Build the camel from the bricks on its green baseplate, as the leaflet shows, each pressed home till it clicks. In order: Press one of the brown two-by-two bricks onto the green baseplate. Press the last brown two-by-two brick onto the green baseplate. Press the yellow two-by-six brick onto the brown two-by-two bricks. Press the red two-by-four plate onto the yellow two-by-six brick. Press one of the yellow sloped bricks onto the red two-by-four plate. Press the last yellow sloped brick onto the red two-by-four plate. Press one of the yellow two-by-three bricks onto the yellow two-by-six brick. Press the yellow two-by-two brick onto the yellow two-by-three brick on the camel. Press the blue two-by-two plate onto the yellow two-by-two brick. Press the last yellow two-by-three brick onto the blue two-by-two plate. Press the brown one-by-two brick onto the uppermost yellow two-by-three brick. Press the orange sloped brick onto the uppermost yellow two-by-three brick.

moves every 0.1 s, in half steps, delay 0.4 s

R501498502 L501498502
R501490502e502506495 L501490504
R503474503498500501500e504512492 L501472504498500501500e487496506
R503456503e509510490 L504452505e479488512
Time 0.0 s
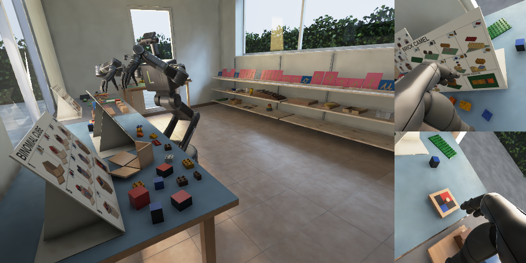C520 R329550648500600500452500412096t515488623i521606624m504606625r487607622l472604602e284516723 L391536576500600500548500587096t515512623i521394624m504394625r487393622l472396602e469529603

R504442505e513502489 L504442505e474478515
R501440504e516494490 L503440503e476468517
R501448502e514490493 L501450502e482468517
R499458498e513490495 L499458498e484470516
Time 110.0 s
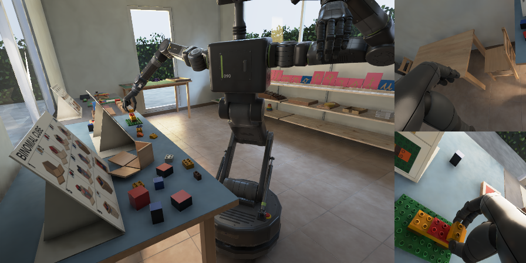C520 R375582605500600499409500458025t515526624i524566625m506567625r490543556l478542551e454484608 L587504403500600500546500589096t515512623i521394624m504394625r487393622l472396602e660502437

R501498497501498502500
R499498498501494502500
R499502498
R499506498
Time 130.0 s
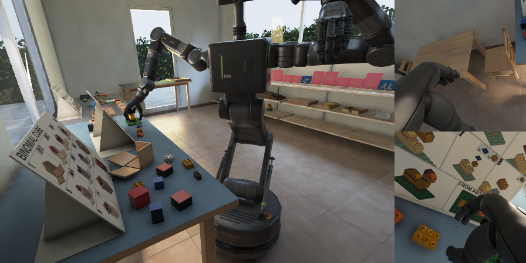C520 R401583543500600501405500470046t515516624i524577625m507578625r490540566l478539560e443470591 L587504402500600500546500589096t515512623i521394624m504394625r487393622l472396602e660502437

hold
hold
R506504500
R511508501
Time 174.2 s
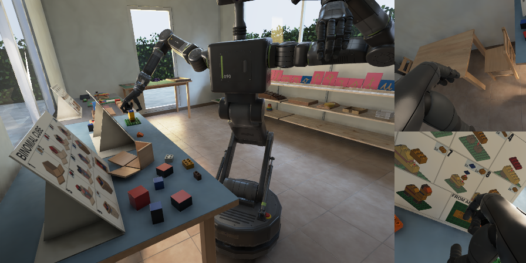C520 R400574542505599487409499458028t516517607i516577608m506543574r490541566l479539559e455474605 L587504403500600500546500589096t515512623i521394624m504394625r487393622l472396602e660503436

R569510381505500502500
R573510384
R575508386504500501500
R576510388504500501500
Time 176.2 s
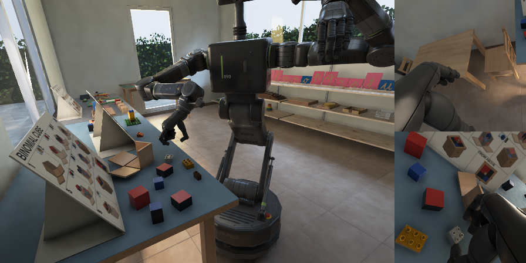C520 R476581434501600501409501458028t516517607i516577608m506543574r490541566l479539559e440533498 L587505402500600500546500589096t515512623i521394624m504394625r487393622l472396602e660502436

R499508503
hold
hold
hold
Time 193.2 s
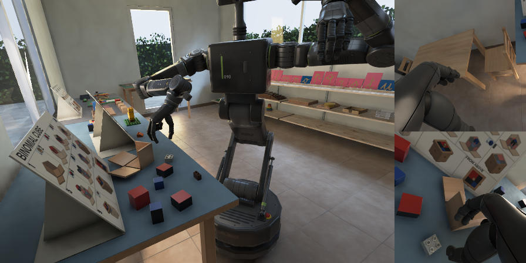C520 R463575437500600500411500454044t515517624i524576626m507576625r490540566l478539559e433533509 L587505402500600500546500589096t515512623i521394624m504394625r487393622l472396602e660503436

R591524408e599504418
R573534424e587508439
R551542445
R524542473
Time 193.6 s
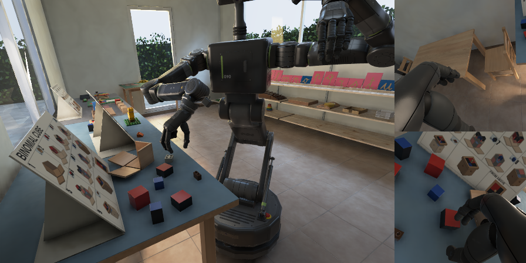C520 R481578417499600501412500453044t515517624i524576626m507576625r490540566l478539559e450535488 L587505402500600500546500589096t515512623i521394624m504394625r487393622l472396602e660503436

R508532491497498499500
R498518501
R497506503
R499498503500500500500
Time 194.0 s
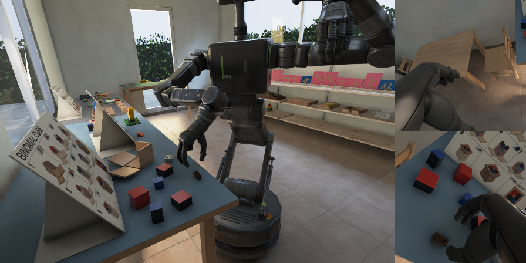C520 R492586405499600501412500453044t515517624i524576626m507576625r490540566l478539559e464537478 L587505402500600500546500589096t515512623i521394624m504394625r487393622l472396602e660503436

R499498503
hold
R499500504t500505500i500494499m500495500
R502502506
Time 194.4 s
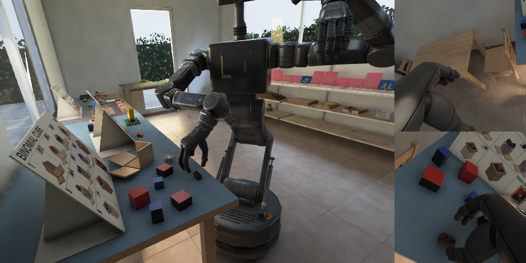C520 R492588405500600501412500452044t515517624i524576626m507576625r490540566l478539559e464538479 L587505402500600500546500589096t515512623i521394624m504394625r487393622l472396602e660503436

R504508507500498500500t500505500i500494500m500495500
R504516507t500501500i499500500m500499500
R504520507t500507499i499497500m500497500r500501499
R502522506498498501500t500501500i500499500m500498500r500501500
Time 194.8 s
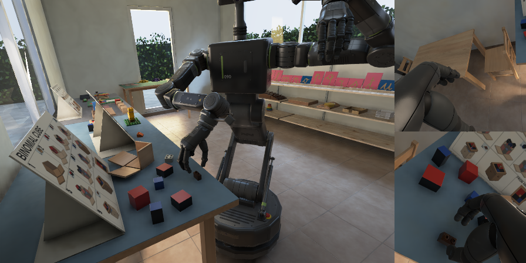C520 R492588405500600501412500452037t515520624i524572625m507573625r490540566l478539559e464538479 L587505402500600500546500589096t515512623i521394624m504394625r487393622l472396602e660503436

R502518506t500505499i500497499
R499516504t501511498i500494499m500494499r500500498l501500498
R499510503t500499500i500501500m500500501r500500501l500500501
R499508503i500503501m500502500
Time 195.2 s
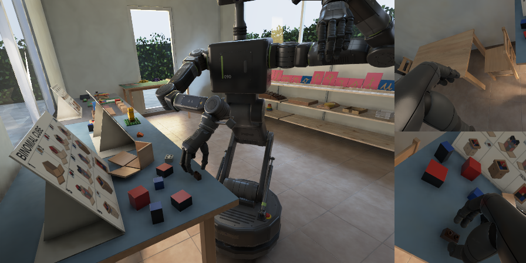C520 R493592406499600501413500451029t515525624i523569625m506569625r490540565l478539559e464540480 L587505402500600500546500589096t515512623i521394624m504394625r487393622l472396602e660503436

Rr500500501
Rm500501500
hold
hold
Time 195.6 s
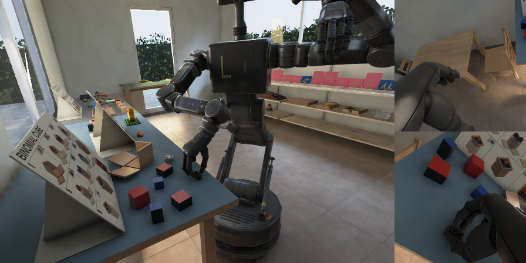C520 R493595406499600500413500451026t515527624i524568625m506568625r490541566l478539559e465541481 L587505402500600500546500589096t515512623i521394624m504394625r487393622l472396602e660503436

hold
R499498503
R498498505
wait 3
R498500501
R497502499
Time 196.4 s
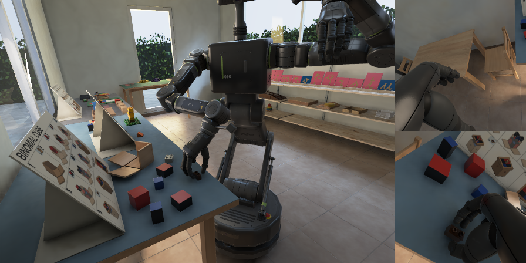C520 R493595407499600500413500451030t515524624i524569625m507569625r490540566l478539560e464542481 L587505402500600500546500589096t515512623i521394624m504394625r487393622l472396602e660503436

hold
hold
hold
Rt500502500i500497500m500497500
Rt500504500i500495500m500495500
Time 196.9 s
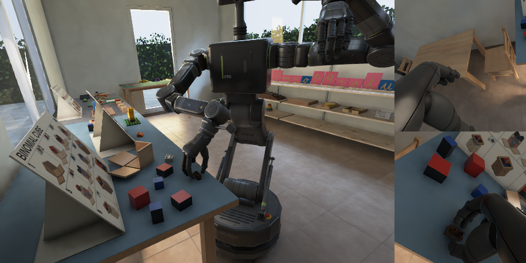C520 R493596406499600500413500451030t515524624i524569625m507569625r490540566l478539560e465542481 L587505402500600500546500589096t515512623i521394624m504394625r487393622l472396602e660503436

Ri500495500m500495500
Rt500504500i500495500m500495500
Ri500495500m500495500
Rt500503501i500495500m500495500
Rt500503501i500495500m500495500
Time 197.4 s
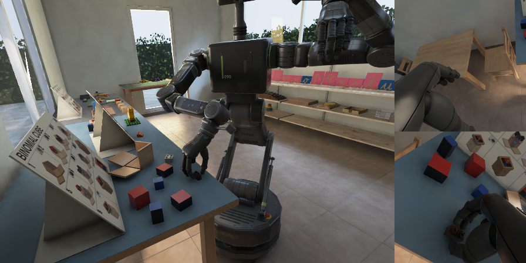C520 R493596406499600500413500451024t515527624i524566625m506566625r490540566l478539560e465542481 L587505402500600500546500589096t515512623i521394624m504394625r487393622l472396602e660503436

Rt500504500i500494500m500495500
R498496501t500502499i500499499m500499499
R498484501t501516495i499493497m499494497r500500499l501500498
R495468504t503530488i497488494m499488493r500500497
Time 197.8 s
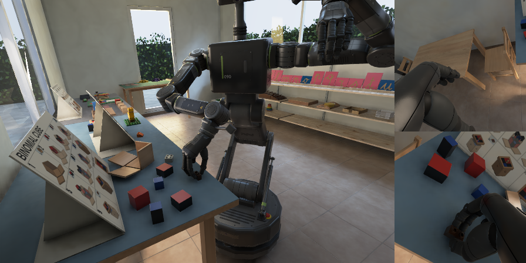C520 R493596406499600500413500451014t515530625i524560626m507560626r490540566l478539560e465542481 L587505402500600500546500589096t515512623i521394624m504394625r487393622l472396602e660503436

R483460525500494500500t505538482i496482493m499483491l501500497e464482512
R467462551500488500500i497482492r500500497e437484532
R448464583500482500500i497481492m497482491r500500497l500500498e407486561
R436464604499478498500i497483492m495482490l500500498e396488584
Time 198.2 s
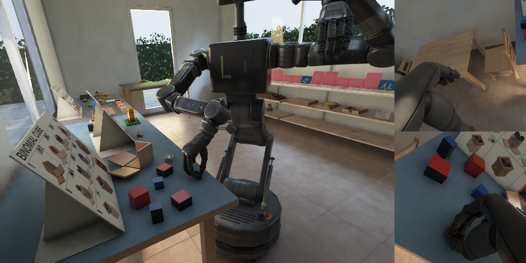C520 R493594406499600500413500451011t515532624i524558625m506558625r490540565l479539559e464541481 L587505402500600500546500589096t515512623i521394624m504394625r487393622l472396602e660503436

R430470617502474499500i496484493r500500497l500500498e391484603
R427478622502472499500e396480616
R424484619502472499500t503536482i497482492m504486492r499500497l500501498e404472628
R424484617502474499500e414464639
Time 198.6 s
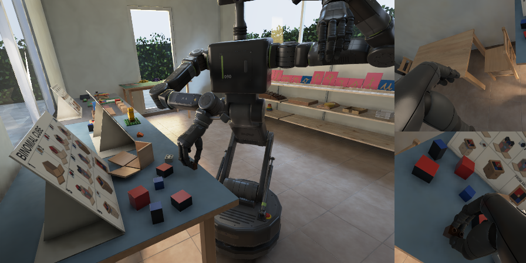C520 R486587417499600500418499443009t516533624i523557625m509558625r491540561l479540556e448538491 L587505402500600500546500589096t515512623i521394624m504394625r487393622l472396602e660503436

R424482617502474499500t501536482i498480491m502487493r500501498l500501498e427454652
R424482619502472499500e440444664
R426482618502472499500e457434671
R426480618500472500500i492484493m501483491r499501499l500501499
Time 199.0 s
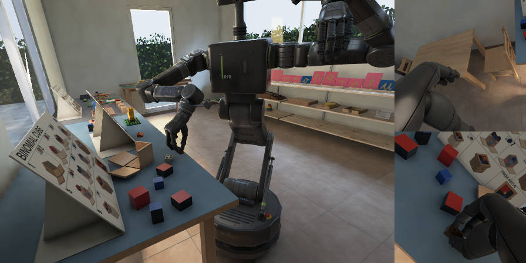C520 R472583440499600500429499429008t518533624i523558625m506556624r490540558l479540554e430533516 L587505402500600500546500589096t515512623i521394624m504394625r487393622l472396602e660503436

R428478618500474500500i492486494m502481490
R427476616500474500500
R424480617502474499500t506535483i496485493r500502499l500500499
R422484618501474497500
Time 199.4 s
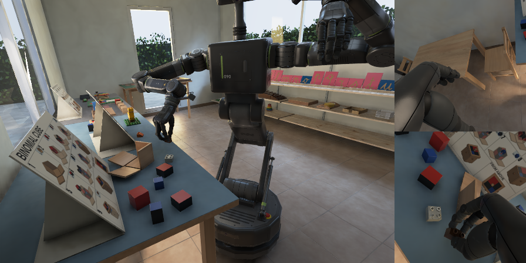C520 R458580463499600501443500418007t513534624i528554624m503558625r490541557l478541552e421521549 L587505402500600500546500589096t515512623i521394624m504394625r487393622l472396602e660503436

R424486619501474497500
R431484614499474498500e584402611
R444484595500478500500e571416571
R454488571500482500500e548428536
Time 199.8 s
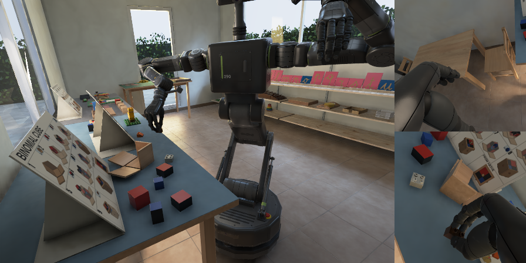C520 R444576486499600501459500409007t514534624i525555625m506558625r490543556l478542551e429502583 L587504402500600500546500589096t515512623i521394624m504394625r487393622l472396602e660503436

R461492558500484500500e534434512
R457492555500486500500e530452515
R456492557501486502500e536490532
R457492561500486500500e542526549
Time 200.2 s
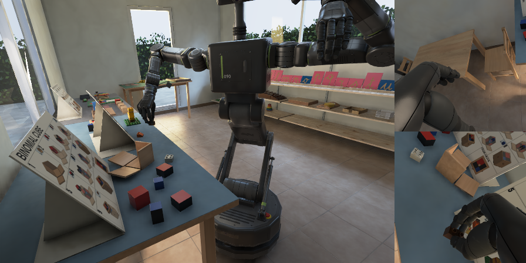C520 R432573507500600501474500403007t515534624i525555625m506558625r490543556l478542551e443485598 L587504403500600500546500589096t515512623i521394624m504394625r487393622l472396602e660503436

R458490563500484500500
R454488571502482499500
R443488587502478499500t506535483
R435484600499474498500e539558540
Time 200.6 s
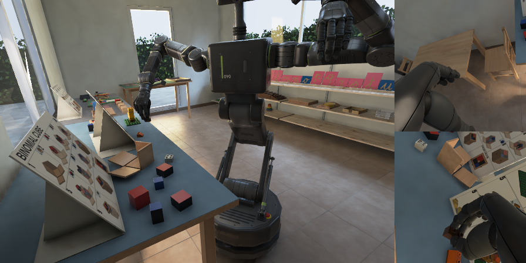C520 R423572520499600501484500401007t515534624i525555625m506558625r490543556l478542551e450481604 L587505402500600500546500589096t515512623i521394624m504394625r487393622l472396602e660503436

R429480609500472500500i495484492
R427476614500472500500
R425476621502472499500
R425476621502472499500
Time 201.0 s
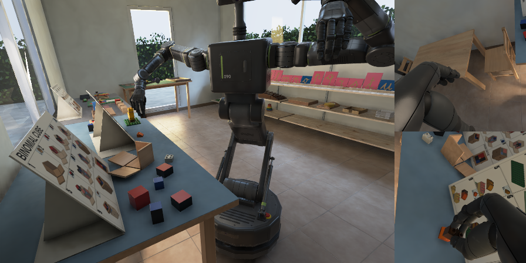C520 R415570534499600501495500400008t515534624i525555625m506558625r490543556l478542551e458490612 L587504403500600500546500589096t515512623i521394624m504394625r487393622l472396602e660503436

R424478617503472501500i493482492
R426480610503472501500
R427482603504474501500
R434486597504476501500
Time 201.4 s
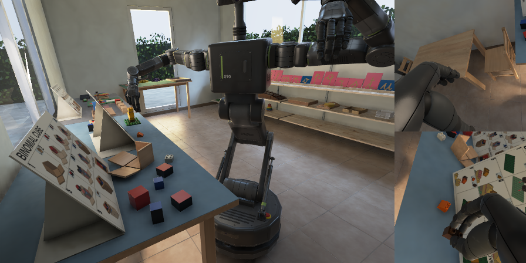C520 R401565557500600499514499401008t515533624i527556625m507558625r490543556l478542551e459497614 L587504403500600500546500589096t515512623i521394624m504394625r487393622l472396602e660503436

R444496585504480501500i499482492m499484491
R459508565504484499500
R476518536504490501500t499534483
R489520510t497533483
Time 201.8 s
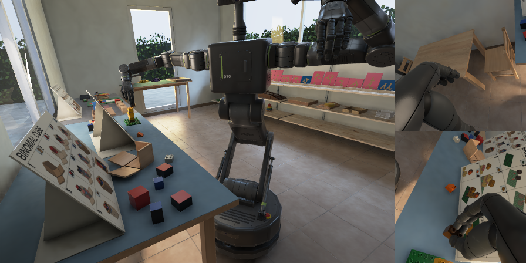C520 R387562579499600499531499405007t519534624i520557625m506556625r490543556l478542551e448500606 L587504403500600500546500589096t515512623i521394624m504394625r487393622l472396602e660503436

R497512499504498501500t495532484i502481491
hold
Rt498530485i503483493
hold
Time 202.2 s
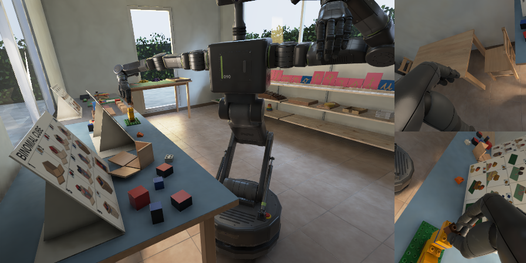C520 R380564590499600499540499408005t522536623i518557625m505554624r490543556l478542551e440503599 L587504403500600500546500589096t515512623i521394624m504394625r487393622l472396602e660503436

hold
Rt497527486i498481491m500482489
hold
R502498495
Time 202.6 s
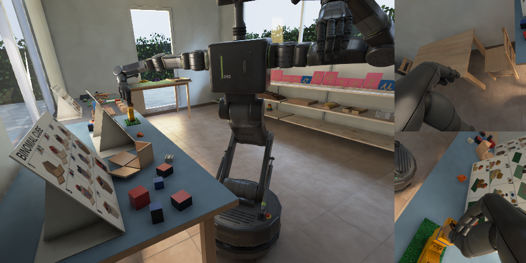C520 R380565590500600500540500408001t522540622i520557625m504556625r490543556l478542551e440503598 L587504403500600500546500589096t515512623i521394624m504394625r487393622l472396602e660503436

R502498493
R502498495
Rt498527485
hold
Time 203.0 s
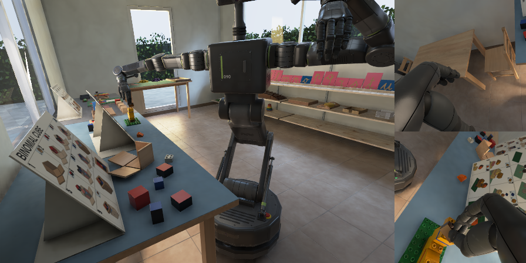C520 R380565590500600500540500408002t523540622i519557625m508557626r490543556l478542551e440503598 L587504403500600500546500589096t515512623i521394624m504394625r487393622l472396602e660503436

hold
R501478497
R503462497503502501500
R505458496514510504500
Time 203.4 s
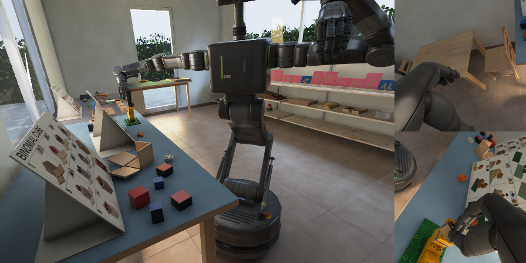C520 R380565590499600500540500408002t523540622i519557625m508557626r490543556l478542551e440503598 L587504403500600500546500589096t515512623i521394624m504394625r487393622l472396602e660503436

R507470496523524507500
R504482494530544513500
R504492494527564518500
R504498494520574523500t499527486i501482492m497481488
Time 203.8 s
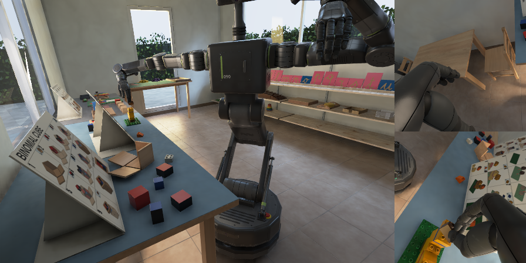C520 R381560590499600503538504408002t523540622i519557625m508557626r490543556l478542551e442501601 L587504403500600500546500589096t515512623i521394624m504394625r487393622l472396602e660503436

R504500494515578525500e572454543
R502500495511578526500t499529486i499479491m498484491
R502502495507578527500t498520489i497482492m500499501
R501502496506578530500t498520489i494481492
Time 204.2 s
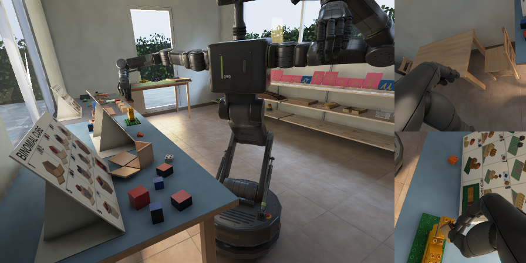C520 R381558590494597523500523403000t523541622i520557625m507553624r490543556l478542551e455494611 L587504403500600500546500589096t515512623i521394624m504394625r487393622l472396602e660503436

R499496498500482494500t496488507i496498501m501512510r500497511l501497509
Rt498484509i498504503
R496496495492454484500t498487507i498503502r500498508
Rt500498501i497494498m500503502r500500501l500501501
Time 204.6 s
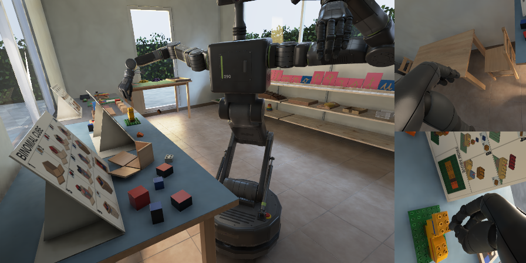C520 R381559590492594534448525419000t517558615i525546622m505540617r490543556l478542551e465483614 L587504403500600500546500589096t515512623i521394624m504394625r487393622l472396602e660503436

Rt501510494i495486494m500497498r500500497l501501498
Rt503519487i494482491m499492494
Rt503519488m499493496r500500497l501501497
Rm499495497r500500497
